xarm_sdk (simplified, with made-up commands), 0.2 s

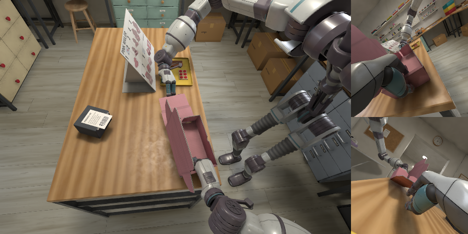R 581 -274 855, 11 67 -73, 12 72 68, 14, tips 22 45 153, 30 88 159, 6 72 154. L 573 126 858, 0 -35 -94, -1 94 -35, 4, tips 22 -46 153, 30 -70 154, 6 -70 153. Base. Camera 774 295 1574, -21 -52 -83, -96 29 6
right.set_servo_cartesian([581.3, -273.8, 854.8, 137.3, 0.0, 170.5])
right.set_gripper_position(101)
right.move_thumb(21.7, 45.4, 153.0)
right.move_index(30.4, 88.1, 159.5)
right.move_middle(6.2, 71.9, 154.1)
left.set_servo_cartesian([573.5, 126.3, 857.5, -159.6, 0.0, -179.5])
left.set_gripper_position(26)
left.move_thumb(21.9, -45.6, 152.8)
left.move_index(30.3, -69.5, 154.0)
left.move_middle(5.7, -69.9, 152.7)
base.move(0.0, 0.0, 0.0)

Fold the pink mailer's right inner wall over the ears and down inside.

right.set_servo_cartesian([581.1, -263.4, 861.2, 135.8, -0.3, 171.0])
right.set_gripper_position(107)
right.move_thumb(21.5, 45.3, 152.9)
right.move_index(30.8, 91.2, 159.6)
right.move_middle(5.2, 73.5, 154.3)
left.set_servo_cartesian([573.5, 122.9, 854.3, -161.6, 0.0, -179.5])
left.set_gripper_position(0)
left.move_thumb(23.9, -63.3, 147.2)
left.move_index(29.1, -55.9, 148.2)
left.move_middle(6.4, -59.5, 147.1)
